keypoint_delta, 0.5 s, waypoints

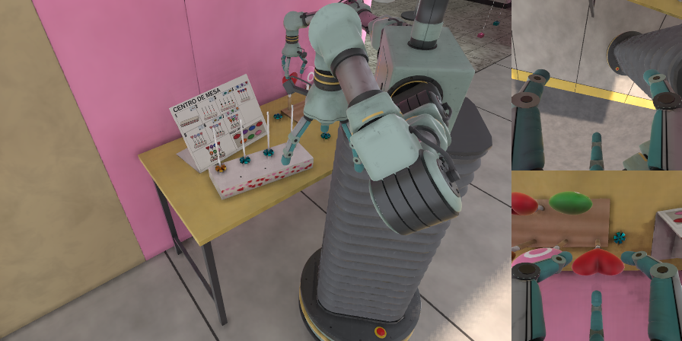R 143 762 1577, 1 100 0, -100 1 -7, 81, tips 0 -49 146, 42 24 147, -42 24 146. L 121 443 559, 0 100 0, 19 0 98, 142, tips 0 82 147, 71 -41 147, -71 -41 147. Base. Camera 988, -3 66 75, 100 4 0

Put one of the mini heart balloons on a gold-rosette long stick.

R501538499504501501495500501t500500500i500500500m500500500 L500500500500500500500500500 B500500500
